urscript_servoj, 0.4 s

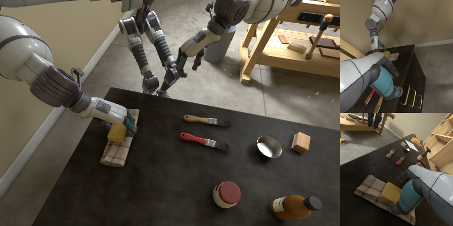R joints 40 97 -15 111 116 -46 -41, 609 -474 61, 0 0 -100, 66 75 0, 55, tips 22 19 153, 30 94 155, 6 95 154. L joints 127 32 -85 120 96 -57 -5, 549 -123 143, 0 0 -100, 4 100 0, 38, tips 22 -29 153, 30 -87 155, 6 -87 155. Torso joints 280. Camera 962 -501 621, -46 33 -82, 54 84 3
servoj([0.6931, 1.6979, -0.2556, 1.9436, 2.0325, -0.8064, -0.7124]) # right
rq_move(137) # right
set_thumb([0.022, 0.019, 0.153]) # right
set_index([0.030, 0.094, 0.155]) # right
set_middle([0.006, 0.095, 0.154]) # right
servoj([2.2092, 0.5502, -1.4894, 2.0891, 1.6696, -0.9965, -0.0820]) # left
rq_move(174) # left
set_thumb([0.022, -0.029, 0.153]) # left
set_index([0.030, -0.087, 0.155]) # left
set_middle([0.006, -0.087, 0.155]) # left
set_torso([0.280])

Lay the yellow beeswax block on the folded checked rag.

servoj([0.6684, 1.6588, -0.2471, 1.9328, 1.9971, -0.8158, -0.7250]) # right
rq_move(168) # right
set_thumb([0.022, 0.031, 0.152]) # right
set_index([0.030, 0.086, 0.154]) # right
set_middle([0.006, 0.090, 0.153]) # right
set_thumb([0.021, -0.029, 0.153]) # left
